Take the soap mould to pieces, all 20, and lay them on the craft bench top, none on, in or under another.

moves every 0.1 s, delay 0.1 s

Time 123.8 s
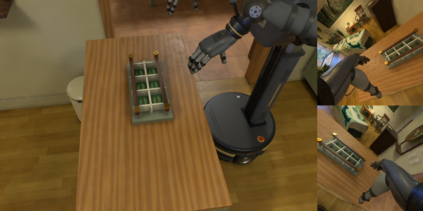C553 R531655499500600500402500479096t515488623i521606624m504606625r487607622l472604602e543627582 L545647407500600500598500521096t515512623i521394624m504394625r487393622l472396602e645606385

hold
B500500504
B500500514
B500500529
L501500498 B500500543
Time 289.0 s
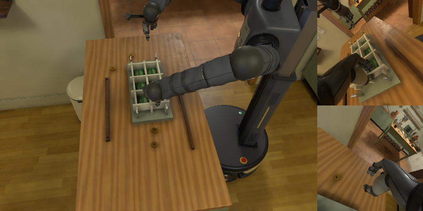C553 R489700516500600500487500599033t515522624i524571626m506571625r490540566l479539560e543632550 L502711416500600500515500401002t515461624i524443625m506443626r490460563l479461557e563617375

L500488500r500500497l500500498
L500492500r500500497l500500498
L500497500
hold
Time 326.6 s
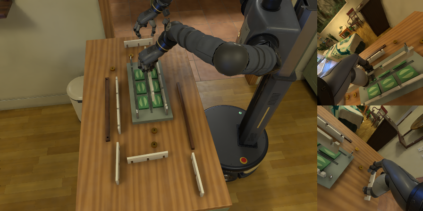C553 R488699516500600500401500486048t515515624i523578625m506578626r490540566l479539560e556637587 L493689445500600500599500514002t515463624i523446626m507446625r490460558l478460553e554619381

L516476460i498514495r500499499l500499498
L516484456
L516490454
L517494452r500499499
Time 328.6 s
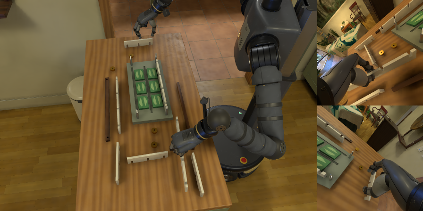C553 R488699516500600500401500486048t515515624i523578625m506578626r490540566l479539560e556637587 L525713361500600500599500513002t515464624i524447626m507446625r490458556l478459551e611713363

hold
hold
L500507501500496500500
L500514501500493500500
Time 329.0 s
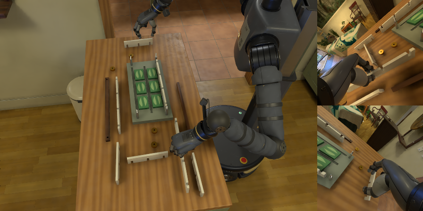C553 R488699516500600500401500486048t515515624i523578625m506578626r490540566l479539560e556637587 L524714360500600500599500514002t515464624i524447626m506446625r490457556l478459551e611714364

L501513501500495500500
L501508501
L500504501
hold
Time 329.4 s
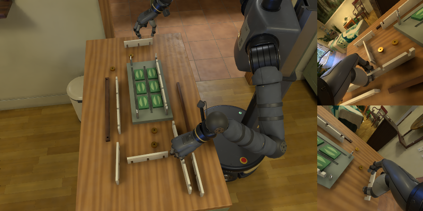C553 R488699516500600500401500486048t515515624i523578625m506578626r490540566l479539560e556637587 L525719361500600500598500520002t515464624i524447626m506447625r490457556l478459551e613716366

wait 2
L500499500t502488496i498506497m500505497
L500498500t500501500i500501500m500501500
L500497500t500502500i500498500m500499500
L500495500t500503500i500498500m500497500
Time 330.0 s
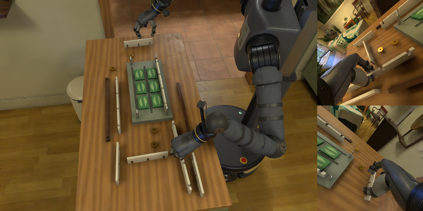C553 R488699516500600500401500486048t515515624i523578625m506578626r490540566l479539560e556637587 L524719361500600500598500520005t515466625i524446626m506446626r490457556l478459551e613716366

L500489500t500503500i500496500m500496500
L500482502t500506500i500489500m500492500r500501502l500501501
L497478510t500511500i500484499m500486500r500500504l501503503
L494477522t500508500r500502506l501502505
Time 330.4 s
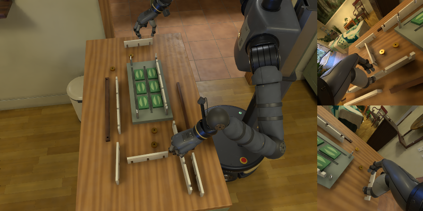C553 R488699516500600500401500486048t515515624i523578625m506578626r490540566l479539560e556637587 L524713362500600500598500520017t515471625i524439626m506439625r490458557l478459551e611714364

L491480535i500493500r500501503e483482487
L490484545500501500500i500498500r500500502
L491488549r500500502l500500502
L492491550501501500500
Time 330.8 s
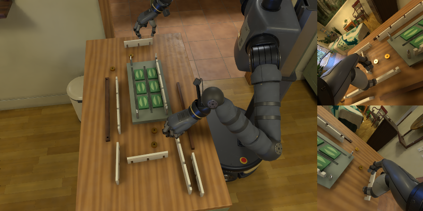C553 R488699516500600500401500486048t515515624i523578625m506578626r490540566l479539560e556637587 L520705378500600499598500519034t514478625i524429626m506429625r490458562l479461556e604707359

L492493550r500500502l500500502
L492495548500501500500r500500502l501500502
L495498535e481463488
L497499521501501500500r500501501l501500502
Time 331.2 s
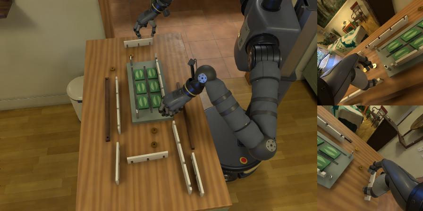C553 R488699516500600500401500486048t515515624i523578625m506578626r490540566l479539560e556637587 L517702399500600498598500518034t514478625i524429625m506429625r490459565l479461558e592693353

L497499515r500501501l500500501
L497499514
L497500514
L497500514e490480499
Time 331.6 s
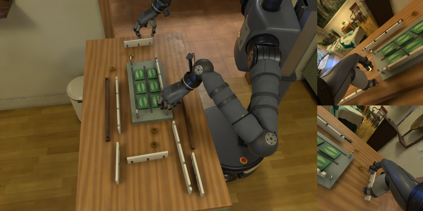C553 R488699516500600500401500486048t515515624i523578625m506578626r490540566l479539560e556637587 L516702406500600499598500517034t514478625i524429625m506429625r490460566l479461560e588680350

L497500515e484503504
L496500521e470529514
L495501529
L494501534500501500500e456530526
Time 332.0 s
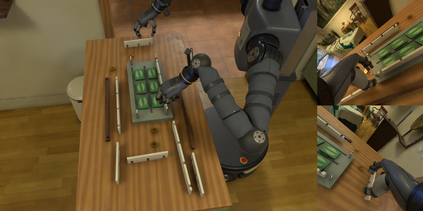C553 R488699516500600500401500486048t515515624i523578625m506578626r490540566l479539560e556637587 L514702414500600500598500518034t514478625i524429625m506429625r490460566l479461560e580681352

L493502540500502500500e456516527
L491502546e452507531
L490503549e452499534
L490505549500501500500e457493533
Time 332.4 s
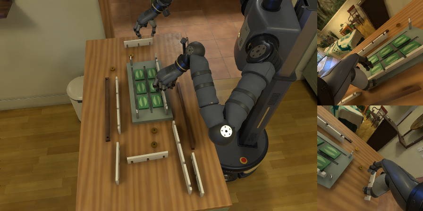C553 R488699516500600500401500486048t515515624i523578625m506578626r490540566l479539560e556637587 L511703430500600500599500516034t514478625i524429625m506429625r490460566l479461560e559690365

L492508541e468490526
L494510530e479490517
L497506516e489492509
Le497498502
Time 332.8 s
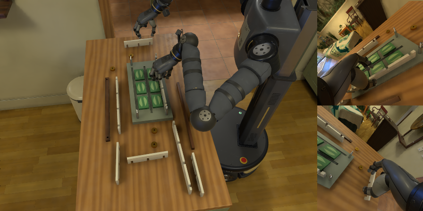C553 R488699516500600500401500486048t515515624i523578625m506578626r490540566l479539560e556637587 L507707449500600499599500515034t514478625i524429625m506429625r490460566l479461560e544686377

hold
hold
L499505502t501496500i500503500m500503500
L498510504500501500500t501495499i500502499m500502499e500497500
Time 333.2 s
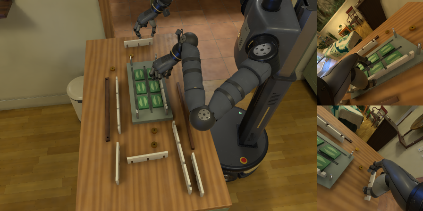C553 R488699516500600500401500486048t515515624i523578625m506578626r490540566l479539560e556637587 L507707450500600500599500515034t514478625i524429625m506429625r490460566l479461560e543685378

L498514503t501488497i499505499m500505498r500500498l500499498e501494498
L498516501t500498500i500501500m500501500r501500500l501500500e503500497
L499514500t500492499i499504500m500504500r500500499l501500499e504504497
L500509500t500504501i500500501m500500501r500500501l500500501
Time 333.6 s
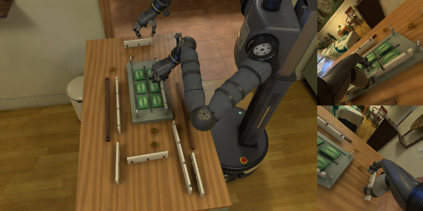C553 R488699516500600500401500486048t515515624i523578625m506578626r490540566l479539560e556637587 L506714451500600500599500514022t515470623i524433625m506433625r490460565l479461559e544685377

L500504501t500497500i500502500m500502500
Lt500505501i501500500m500499500l500500501
L500500500m500499500
hold
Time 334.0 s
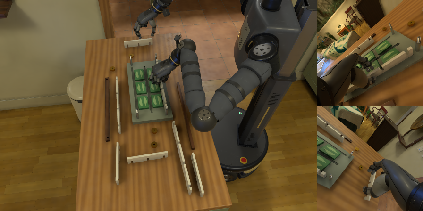C553 R488699516500600500401500486048t515515624i523578625m506578626r490540566l479539560e556637587 L506715451500600500599500514021t515470624i524434625m506434625r490460566l479461560e544686377

Lt500496500i500503500m500503500
Li500504500
Lm500504500
Lt500496500i500504500m500504500
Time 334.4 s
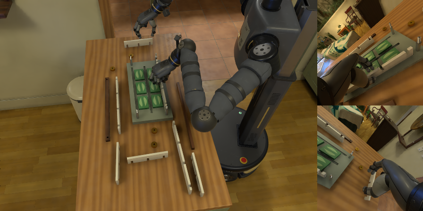C553 R488699516500600500401500486048t515515624i523578625m506578626r490540566l479539560e556637587 L506715451500600500599500514016t515468624i524437625m506437625r490460566l479461560e544686377

Li500504500m500504500
Lt500497500i500504500m500504500
Lt500496500i500504500m500504500
Li500504500m500504500
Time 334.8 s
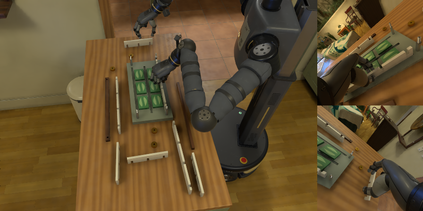C553 R488699516500600500401500486048t515515624i523578625m506578626r490540566l479539560e556637587 L506715451500600500599500514008t516465624i524442625m506441625r490460566l479461560e544686377

Lt499496500i500504500m500504500
Lt500499500i499500500m501500500
Lt501490497i498503499m500503499r500500499l500500499
Lt502482493i498507497m499506496r500500497l501500497
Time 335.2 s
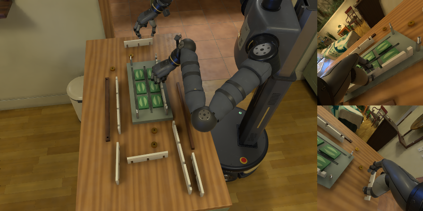C553 R488699516500600500401500486048t515515624i523578625m506578626r490540566l479539560e556637587 L506715451500600500599500514006t515464625i524443626m507443625r490460566l479461560e544686377

Lt502477490i498511495m499510494
L500499500t502479491r500500497l501499497
L500497500i498512495m500511495r500500497l501500497
L500494501
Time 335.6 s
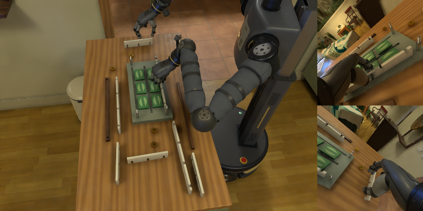C553 R488699516500600500401500486048t515515624i523578625m506578626r490540566l479539560e556637587 L506715451500600500599500514003t515461624i524444625m506444624r490460562l479460556e544686377

L500491502r500500497l500500498
L500486502
L500482501t502479491i497511496r500499497l500500498
L501485501e495490502
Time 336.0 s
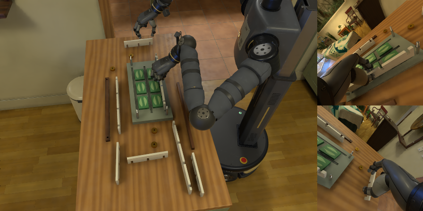C553 R488699516500600500401500486048t515515624i523578625m506578626r490540566l479539560e556637587 L506711452500600500599500514003t516462624i524444625m508444625r490460559l479460554e543684378

L501491500m498511495r500499498l500499498e497489501
L500494499e499490498
L500494500e499490498
L500492500r499499499l500499499e498489500
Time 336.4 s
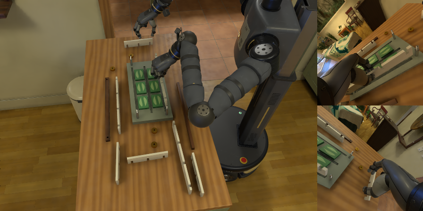C553 R488699516500600500401500486048t515515624i523578625m506578626r490540566l479539560e556637587 L506706452500600500599500514003t516462624i524444625m507444625r490459557l479460552e541680378

L499489499e498489500
L500488499e499488498
L501486500e498486499
L501485500e498483500
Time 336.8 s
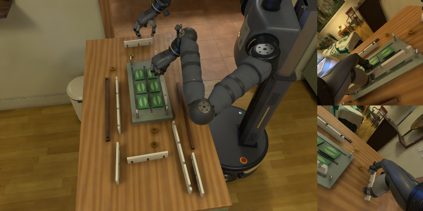C553 R488699516500600500401500486048t515515624i523578625m506578626r490540566l479539560e556637587 L506702451500600500599500514002t516462624i524444625m507444625r490458556l478459551e541675377

L501484500e499481498
L501482501e499478498
L500481500e499478499
L501480497e503478496
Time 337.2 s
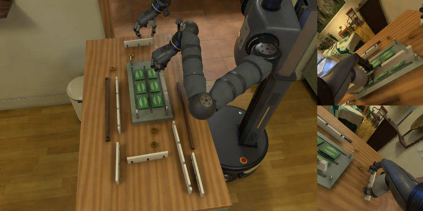C553 R488699516500600500401500486048t515515624i523578625m506578626r490540566l479539560e556637587 L506694452500600500599500514002t516462624i524444625m507444625r490458556l478459551e540667377

L503480493e506480494
L506483488e510487489
L508487483e514493485
L510491479
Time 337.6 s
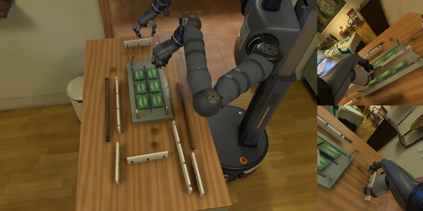C553 R488699516500600500401500486048t515515624i523578625m506578626r490540566l479539560e556637587 L508687448500600500599500514002t516462624i524444625m507444625r490458556l478459551e543659374

L511495477
L512497475
L512500473
L513503471
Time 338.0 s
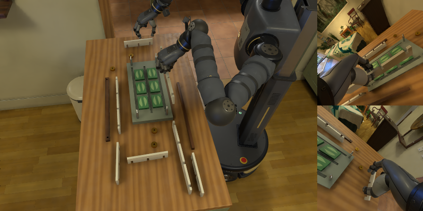C553 R488699516500600500401500486048t515515624i523578625m506578626r490540566l479539560e556637587 L513685437500600500599500514002t516462624i524444625m507444625r490458556l478459551e552658365

L514505470
L515506469
L516506469
L516507468
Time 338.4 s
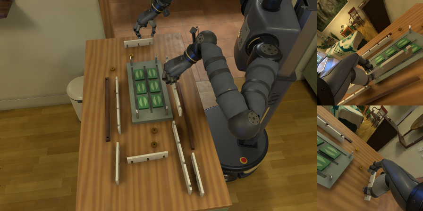C553 R488699516500600500401500486048t515515624i523578625m506578626r490540566l479539560e556637587 L519687423500600500599500514002t516462624i524444625m507444625r490458556l478459551e569661355

L516508466
L517509463
L517510462500501499500
L517511461
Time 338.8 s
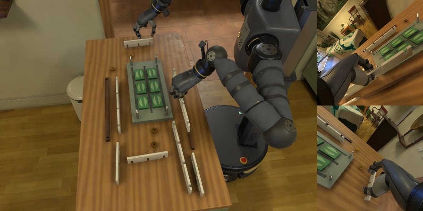C553 R488699516500600500401500486048t515515624i523578625m506578626r490540566l479539560e556637587 L527691407500600500599500514002t516462624i524444625m507444625r490458556l478459551e594662347

L518513462500500500500
L519515462
L519516461e559502513
L520516458e554505517
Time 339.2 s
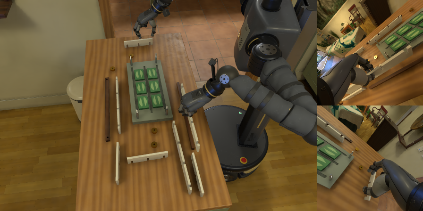C553 R488699516500600500401500486048t515515624i523578625m506578626r490540566l479539560e556637587 L535698390501600500599499513002t516462624i524444625m507444625r490458556l478459551e623660349

L520517457e549505519
L520520457t501480492m499511494r500499499l500499500
L520522458
L518521464
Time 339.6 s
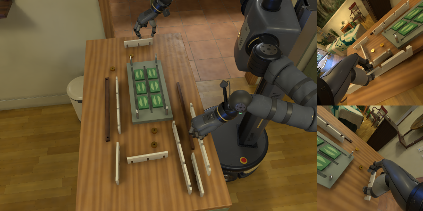C553 R488699516500600500401500486048t515515624i523578625m506578626r490540566l479539560e556637587 L544706371500600500599500513002t516462624i524444625m507444625r490457556l478458551e644662357

L515517472
L508509485
hold
L500500501
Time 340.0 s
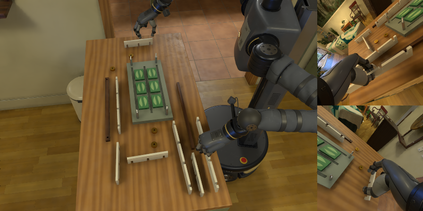C553 R488699516500600500401500486048t515515624i523578625m506578626r490540566l479539560e556637587 L549712361500600500599500513002t515462624i524444625m507444625r490457556l478458551e653663362

Le501504499
hold
hold
L500508501
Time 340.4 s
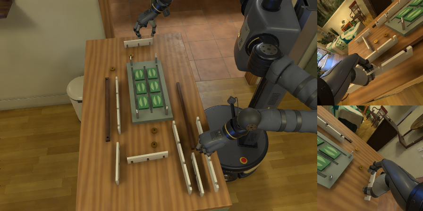C553 R488699516500600500401500486048t515515624i523578625m506578626r490540566l479539560e556637587 L549712361500600500599500513002t515462624i524444625m507444625r490457556l478458551e653664362

L499517502
L499516502
L500510501
L501504500
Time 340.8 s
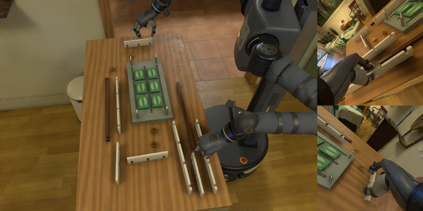C553 R488699516500600500401500486048t515515624i523578625m506578626r490540566l479539560e556637587 L548718362501600500599499513002t515462624i524444625m507444625r490457556l478458551e652664362

hold
hold
hold
Lt501489496i499505498m499506497
Lt501500500i500501500m500501500
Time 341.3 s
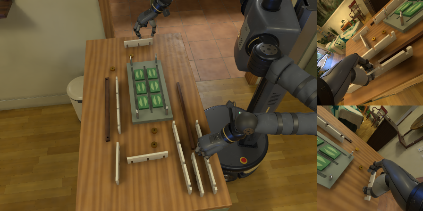C553 R488699516500600500401500486048t515515624i523578625m506578626r490540566l479539560e556637587 L549719362500600500599500513003t515462624i524444625m507444625r490457556l478458551e652664362

L500498501t500501500i500498500m500498500
L500496501t500502500i500497500m500497500
L500489501t500503500i500496500m500496500
L499483502t500508500i500493500m500493500r500501502l500501501e502500500
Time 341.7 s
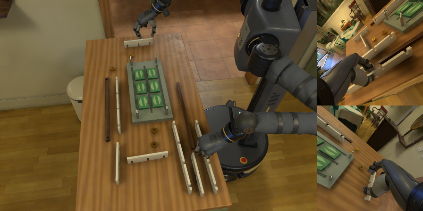C553 R488699516500600500401500486048t515515624i523578625m506578626r490540566l479539560e556637587 L549718362501600500599499513008t516465624i524442625m506442625r490457556l478458551e652664362

L492481510i500493500m500493500r500502506l501502505
L482481518t499505500r500501504l500501503
L473484526r500503504l501502505
L467486533m500499500r500501505l500500503e459499477
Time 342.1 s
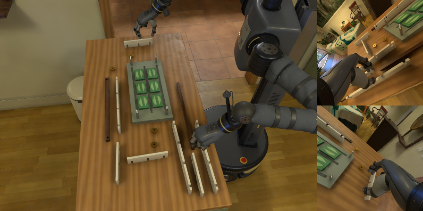C553 R488699516500600500401500486048t515515624i523578625m506578626r490540566l479539560e556637587 L543709368500600500599500514022t515472624i524434625m506435625r490459560l478459554e648663360

L465488536t500501500e450501477
L465489536r500499503l500500502e445499480
L465492536r500500502e443499483
L465494537r500500501e437500489
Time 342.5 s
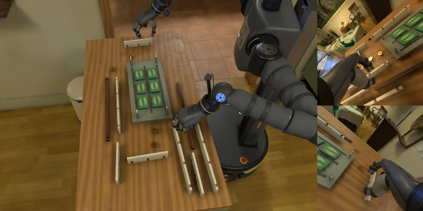C553 R488699516500600500401500486048t515515624i523578625m506578626r490540566l479539560e556637587 L528704383501600500599499513024t515473624i524434625m506434625r490460565l478460558e627662350

L465495538l501500501e435501494
L465496539500500501500
L464498538
L463499537l500501501
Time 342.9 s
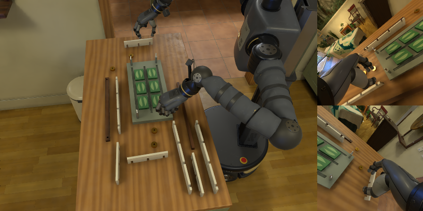C553 R488699516500600500401500486048t515515624i523578625m506578626r490540566l479539560e556637587 L512702400500600500599500514024t515473624i524434625m506434625r490460566l479460559e598662347

L463501537500499500500
L463504537
L465510536e450503521
L469517533e458502522
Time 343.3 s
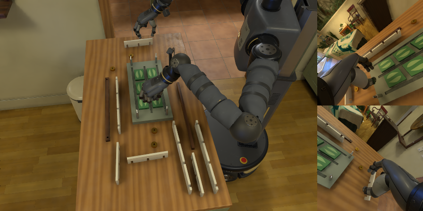C553 R488699516500600500401500486048t515515624i523578625m506578626r490540566l479539560e556637587 L495704417501600500599499515024t515473624i524434625m506434625r490460566l478461560e570664354

Re500497499 L478521524e471506517
L488523514
L495515505
L499505501
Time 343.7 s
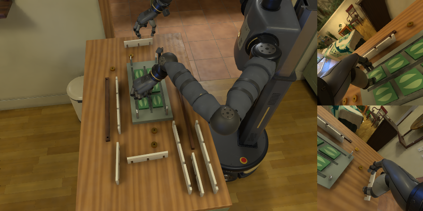C553 R488699516500600500401500486048t515515624i523578625m506578626r490540566l479539560e556636587 L487713426501600500599499515024t515473624i524434625m506434625r490460566l478461560e557667362

hold
hold
L500504499500500501500t500504500i500496500m500496500
L499509498500500502500t500512500i500488500m500488500
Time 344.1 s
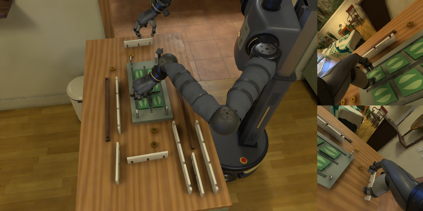C553 R488699516500600500401500486048t515515624i523578625m506578626r490540566l479539560e556636587 L486713426500600500599500514024t515473624i524434625m506434625r490460566l478461560e556667362

L499514498
L499516500500500501500
L500515500
L500511500
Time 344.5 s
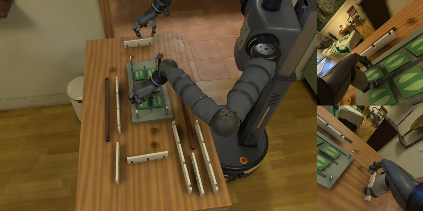C553 R488699516500600500401500486048t515515624i523578625m506578626r490540566l479539560e556636587 L486720426498600500599502514047t515484624i524422625m507422625r490460566l478461560e557669362

hold
L500502500i500499500
hold
hold
R498501490 Lt500496500i500504500m500504500
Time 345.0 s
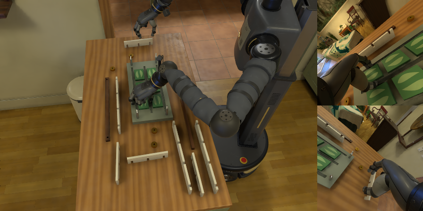C553 R488699516500600500401500486048t515515624i523578625m506578626r490540566l479539560e556636587 L486721426498600500599502514047t515484624i524422625m506422625r490460566l478461560e557670362

R496502481500500499500 Lt500495500i500505500m500510500
R496502481 L500502499m500505500
R497502485 Lt501495500i500505500m500505500
R498501487 Lt501499500i500501500m500501500
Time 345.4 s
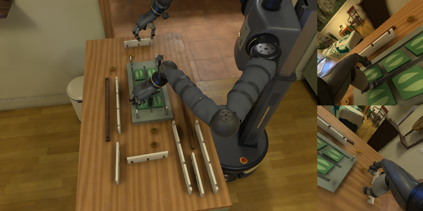C553 R487700510501600500401501486048t515515624i523578625m506578626r490540566l479539560e553636582 L486721426498600500599502514043t514484624i524426625m507426626r490460566l478461560e557670362

R499501485 L501502500t501490499i499504500m499505499r500500499l501500499
R498502484 L501500500t501481496i499508498m499509497r500500497l501500497
R497502484 L501496499t502475494i499511497m499512496
R497502485 L501488499t502477495m500513496r500500497l501500497
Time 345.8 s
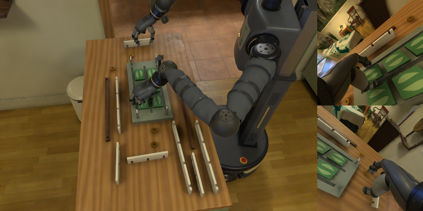C553 R486701504501600500401501486048t515515624i523578625m506578626r490540566l479539560e550637577 L486721426498600500599502514041t515483624i524426626m506426626r490460565l479461559e557670362

R499501486 L501478500t502477495i499513497m500514496r500500497l501499497
R499501486 L501470497
R498502485 L501466492500500499500m499513496r500500497l500500498
R497503484 L501465482r500499497l500500498
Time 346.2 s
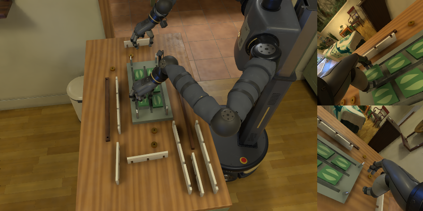C553 R485701497501600500401501486048t515515624i523578625m506578626r490540566l479539560e547637571 L486713425498600500599502515040t515482624i524427625m507427625r490460561l479460555e558668361

R497503484 L501466470500500498500
R497502484 L500472461
R497501484 L499480455r500499498l500499498
R497503485 L498488451
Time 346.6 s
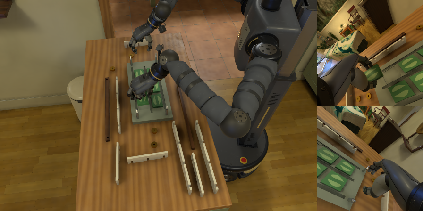C553 R484703490501600500401501486048t515515624i523578625m506578626r490540566l479539560e544638565 L487698413500600500599500515040t515482624i524427625m506427625r490459558l479460553e565664357

R498505485 L498494449
R499505485 L499499449r499499499l500499499
R499505486 L501502450500501500500
R498505486 L501504450
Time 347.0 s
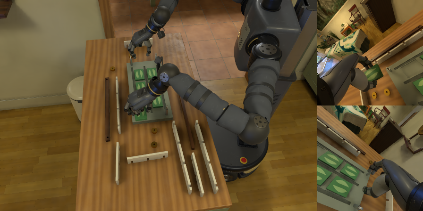C553 R483704483501600500401501486048t515515624i523578625m506578626r490540566l479539560e542639558 L486695390500600500599500514040t515482624i524427625m506427625r490459556l478459551e577663351

R499505486 L501506450
R498505486 L501510450
R498506485 L501513450
R497507486 L500516453
